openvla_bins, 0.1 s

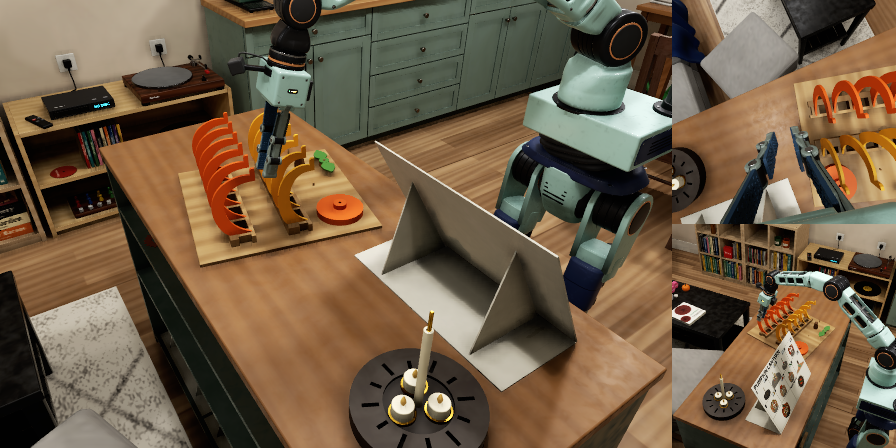R -128 -114 978, -23 86 46, -43 -51 74, 25. Base. Camera 716, 0 -82 -58

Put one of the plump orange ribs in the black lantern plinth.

117 123 142 129 132 129 46 128 128 128
